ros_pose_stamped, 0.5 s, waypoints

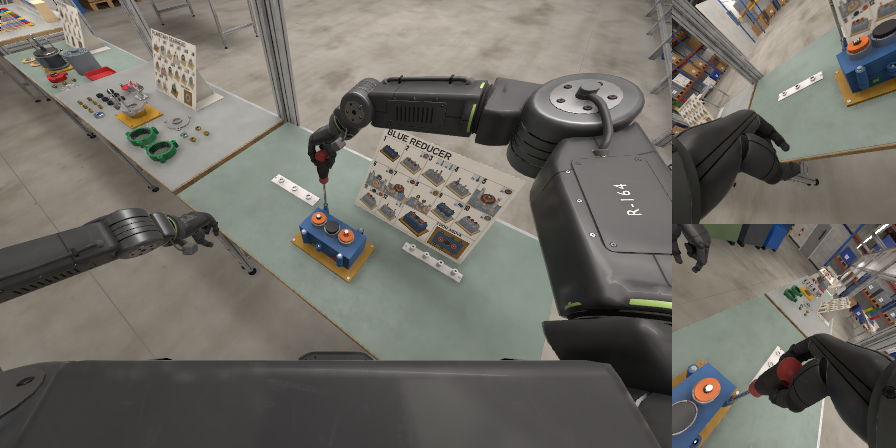R 591 34 1148, -1 -2 -100, 55 84 -2, 22, tips 11 22 104, 21 57 105, 6 56 104, -8 34 53, -17 33 48. L 421 323 1043, 0 0 -100, -99 17 0, 10, tips 13 -24 105, 13 -56 106, 5 -37 62, -9 -34 55, -18 -33 50. Base. Head 0 56. Camera 125 0 1549, 56 0 -83, 0 -100 0
right_pose: {position: {x: 0.5907, y: 0.0338, z: 1.1476}, orientation: {x: -0.285, y: -0.959, z: 0.010, w: 0.000}}
right_gripper: {position: 0.0224}
right_thumb: {thumb_x: 0.0111, thumb_y: 0.0215, thumb_z: 0.1041}
right_index: {index_x: 0.0205, index_y: 0.0575, index_z: 0.1054}
right_middle: {middle_x: 0.0057, middle_y: 0.0556, middle_z: 0.1043}
right_ring: {ring_x: -0.0082, ring_y: 0.0341, ring_z: 0.0528}
right_little: {little_x: -0.0174, little_y: 0.0329, little_z: 0.0476}
left_pose: {position: {x: 0.4207, y: 0.3229, z: 1.0427}, orientation: {x: 0.644, y: -0.765, z: -0.001, w: 0.000}}
left_gripper: {position: 0.0099}
left_thumb: {thumb_x: 0.0130, thumb_y: -0.0237, thumb_z: 0.1050}
left_index: {index_x: 0.0127, index_y: -0.0557, index_z: 0.1057}
left_middle: {middle_x: 0.0054, middle_y: -0.0367, middle_z: 0.0623}
left_ring: {ring_x: -0.0085, ring_y: -0.0339, ring_z: 0.0553}
left_little: {little_x: -0.0181, little_y: -0.0332, little_z: 0.0497}
base: {forward: 0.0000, left: 0.0000, turn_left: 0.000}
head: {pan: 0.000, tilt: 0.976}

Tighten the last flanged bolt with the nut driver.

right_pose: {position: {x: 0.5895, y: 0.0352, z: 1.1480}, orientation: {x: -0.766, y: -0.643, z: -0.001, w: 0.001}}
right_gripper: {position: 0.0075}
right_thumb: {thumb_x: 0.0159, thumb_y: 0.0428, thumb_z: 0.0972}
right_index: {index_x: 0.0178, index_y: 0.0429, index_z: 0.1014}
right_middle: {middle_x: 0.0050, middle_y: 0.0475, middle_z: 0.1013}
right_ring: {ring_x: -0.0081, ring_y: 0.0340, ring_z: 0.0489}
right_little: {little_x: -0.0175, little_y: 0.0335, little_z: 0.0441}
left_pose: {position: {x: 0.4208, y: 0.3240, z: 1.0423}, orientation: {x: 0.645, y: -0.764, z: -0.001, w: 0.001}}
left_gripper: {position: 0.0096}
left_thumb: {thumb_x: 0.0128, thumb_y: -0.0232, thumb_z: 0.1050}
left_index: {index_x: 0.0126, index_y: -0.0554, index_z: 0.1057}
left_middle: {middle_x: 0.0053, middle_y: -0.0360, middle_z: 0.0617}
left_ring: {ring_x: -0.0086, ring_y: -0.0339, ring_z: 0.0550}
left_little: {little_x: -0.0181, little_y: -0.0333, little_z: 0.0497}
base: {forward: 0.0000, left: -0.0001, turn_left: 0.000}
head: {pan: -0.002, tilt: 0.976}
